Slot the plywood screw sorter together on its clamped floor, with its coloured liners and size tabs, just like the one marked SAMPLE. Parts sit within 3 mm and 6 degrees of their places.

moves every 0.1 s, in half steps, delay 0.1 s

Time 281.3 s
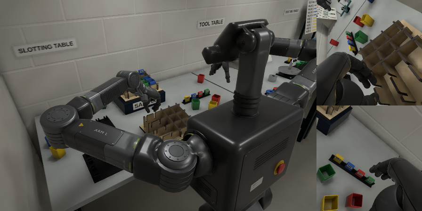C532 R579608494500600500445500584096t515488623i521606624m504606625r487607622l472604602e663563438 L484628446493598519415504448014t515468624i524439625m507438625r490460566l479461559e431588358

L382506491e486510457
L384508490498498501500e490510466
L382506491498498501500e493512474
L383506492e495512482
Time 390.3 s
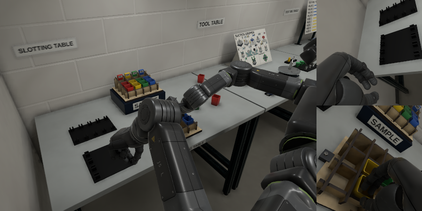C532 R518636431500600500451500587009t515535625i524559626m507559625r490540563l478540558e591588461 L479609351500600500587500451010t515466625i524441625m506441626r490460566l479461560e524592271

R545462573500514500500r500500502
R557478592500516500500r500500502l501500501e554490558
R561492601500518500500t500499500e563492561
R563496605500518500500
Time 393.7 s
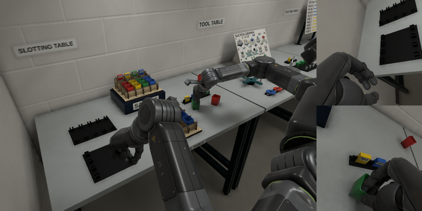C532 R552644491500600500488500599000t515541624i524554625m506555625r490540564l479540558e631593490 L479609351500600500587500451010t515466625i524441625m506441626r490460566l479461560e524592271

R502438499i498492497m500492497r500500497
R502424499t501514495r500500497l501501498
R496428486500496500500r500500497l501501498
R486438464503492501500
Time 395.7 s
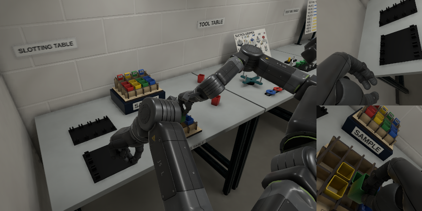C532 R527627436493599510446488583000t515540624i524553625m507554625r490543556l478542551e599574467 L479608351500600500587500451010t515466625i524441625m506441626r490460566l479461560e524591271

hold
R502504499501502497500
R503512498501502494500
R503520498501502494500i499494498m499492496r500501500
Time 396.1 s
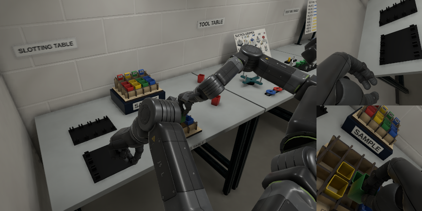C532 R527628436495599511447488584000t515540624i524553625m507554625r490543556l478542551e599575466 L479609351500600500587500451010t515466625i524441625m506441626r490460566l479461560e524591271

R504522500501502494500
R503524501501502497500
R501526502
R501530502497500499500
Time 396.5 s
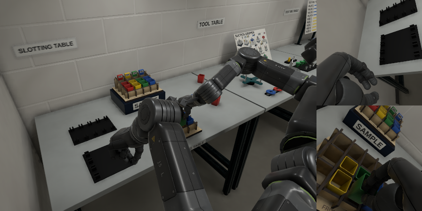C532 R527633436497599511447489584000t515540624i524554625m507554625r490543556l478542551e597578466 L479609351500600500587500451010t515466625i524441625m506441626r490460566l479461560e524591271

R502534503494500499500
R502530503490500499500
R502524503487500499500
R503520501486500497500
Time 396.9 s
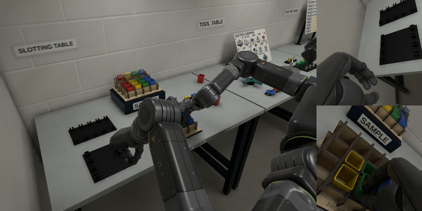C532 R527640436499600505447495585000t515540624i524554625m507554625r490543556l478542551e598582468 L479609351500600500587500451010t515466625i524441625m506441626r490460566l479461560e524591271

R503518501489500498500
R503512501
hold
hold
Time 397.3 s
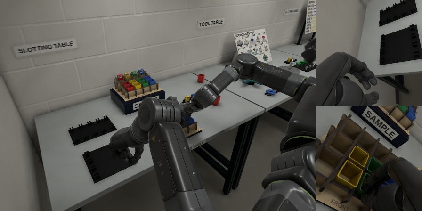C532 R527643436500600500447500585000t515540624i524553625m507553625r490543556l478542551e598585469 L479608351500600500587500451010t515466625i524441625m506441626r490460566l479461560e524591271

Rt501512496i499495498m499494497
Rt501505499i499498500m499498499
Rt500499500i500501500m500501500
Rt500499500i500501500
Rt500498500i500502500m501502500
Rt500498500i500503500m500502500
Rt500496500i500504500m500504500
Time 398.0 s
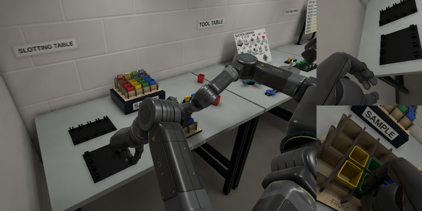C532 R527643436500600500447500585003t515538625i524555626m507555625r490543556l478542551e598585469 L479609351500600500587500451010t515466625i524441625m506441626r490460566l479461560e524591271

Rr500499502l500499501
Rr500500504l501497503
Rm499501500r500499504l500498503
R503494501r500497504l500500504
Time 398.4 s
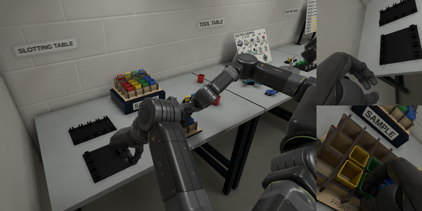C532 R527643436500600500447500585010t515534625i524559626m507559625r490543559l478540553e598585469 L479609351500600500587500451010t515466625i524441625m506441626r490460566l479461560e524591271

R503476501r500497504l500499505e501482497
R504454502r500499505l501499504e503470498
R516442518500498500500l501499503
R536444537499496498500r500500502
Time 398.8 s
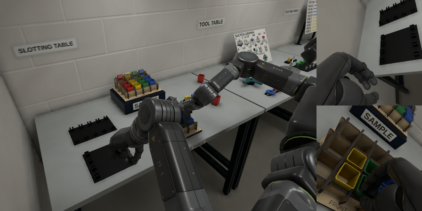C532 R527637437500600500447500585010t515534625i524559626m506559625r490540564l479539558e600580470 L479609351500600500587500451010t515466625i524441625m506441626r490460566l479461560e524592271

R556460561500492500500r500500501l500500501
R571480576500490500500
R577496586500488500500e602498565
R577502586497488499500
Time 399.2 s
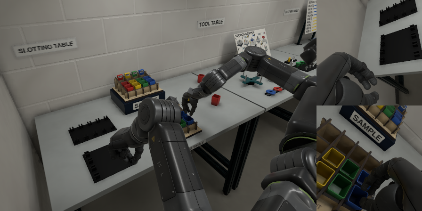C532 R538631449500600500442500582010t515534625i524559626m506559625r490540566l478539559e617578482 L479608351500600500587500451010t515466625i524441625m506441626r490460566l479461560e524592271

R580502587500488500500
R579504585500488500500
R576504584500488500500e620514534
R577504586499488498500e623514525
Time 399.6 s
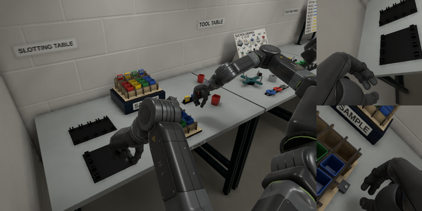C532 R554632467500600500435500576010t515534625i524559626m506559625r490540566l478539559e641581491 L479609351500600500587500451010t515466625i524441625m506441626r490460566l479461560e524592271

R580504587500488500500e624518515
R580502587500488500500e623522506
R579504585500488500500e617522496
R577504586500488500500e607520488
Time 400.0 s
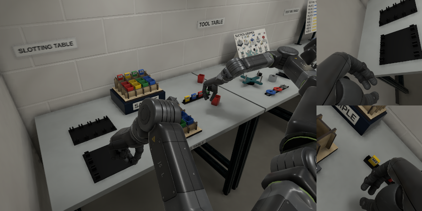C532 R569633484500600500429500570010t515534625i524559626m506559625r490540566l478539559e665585493 L479608351500600500587500451010t515466625i524441625m506441626r490460566l479461560e524592271

R576510584500488500500e601522483
R570514579500490500500e590524480
R555516562500492500500
R538522540500494500500
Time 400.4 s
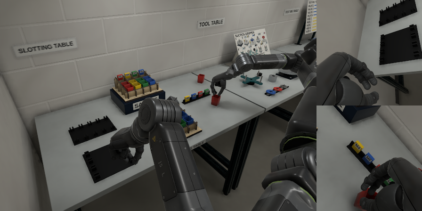C532 R584635501500600500424500565010t515534625i524559626m506559625r490540566l478539559e683589489 L480608351500600500587500451010t515466625i524441625m506441626r490460566l479461560e524592271

R519516521
hold
hold
hold
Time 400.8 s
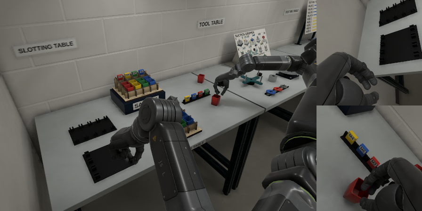C532 R587638505500600500422500563010t515534625i524559626m506559625r490540566l478539559e686591488 L480608351500600500587500451010t515466625i524441625m506441626r490460566l479461560e524592271

hold
hold
R499500498
hold
hold
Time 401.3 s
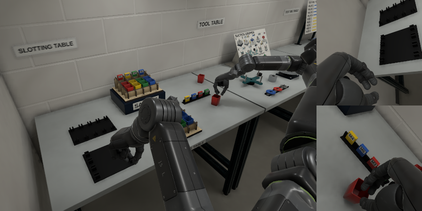C532 R587638504500600500423500563010t515534625i524559626m506559625r490540566l478539559e686591488 L479608351500600500587500451010t515466625i524441625m506441626r490460566l479461560e524592271

hold
R499514498
R500528496
R501538497502498499500
R502532499
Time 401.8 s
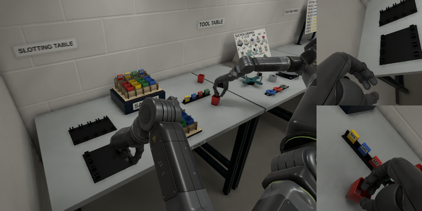C532 R587642504500600500422500563010t515534625i524559626m506559625r490540566l478539559e685592489 L480608351500600500587500451010t515466625i524441625m506441626r490460566l479461560e524592271

R500520500500500500500
R500508500
hold
hold
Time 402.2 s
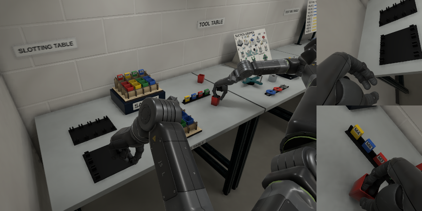C532 R587645504500600500422500563010t515534625i524559626m506559625r490540566l478539559e685593489 L480608351500600500587500451010t515466625i524441625m506441626r490460566l479461560e524592271

hold
Rt500506499i499494499m500495500
hold
Rt500506500i500494500m500495500
Rt500502500i500496500m500495500
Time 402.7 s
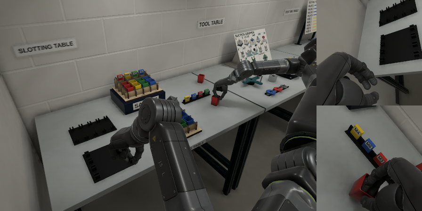C532 R587645504500600500422500563001t515538624i524554625m506555625r490540566l478539559e685593489 L479608351500600500587500451010t515466625i524441625m506441626r490460566l479461560e524592271

Rt500502499i500499499m500499499
R502496499t501508497i499498498m500497498r500500498l500500499
R502484499t502514495i498496498m500496497r500500497l501500497
R500460500t502513495i498495498m499495497
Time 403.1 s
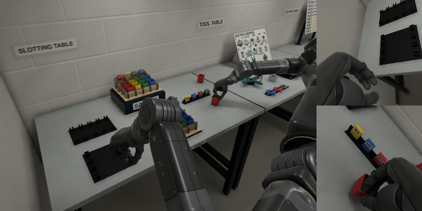C532 R587644504500600500422500563000t515540624i524554625m507554625r490540564l479539558e685592489 L479608351500600500587500451010t515466625i524441625m506441626r490460566l479461560e524592271

R496440498t501513495i498493497m499494497r500500497l501501497
R490428492t501512496r500500497
R475434480500502500500l500500498e472474508
R454448463501504502500r500500497l500500498e451466513
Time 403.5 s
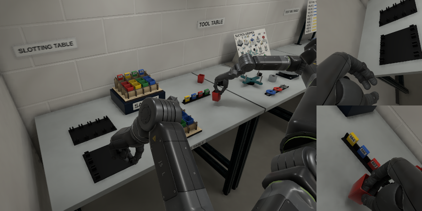C532 R586633503500600500422500563000t515540624i523554625m506554625r490540561l479540555e683589489 L480608351500600500587500451010t515466625i524441625m506441626r490460566l479461560e524592271

R434464445501508502500e425470517
R421472432501508502500r500501497l500501498e407474518
R413478428504510502500e394470514
R412478426504510502500
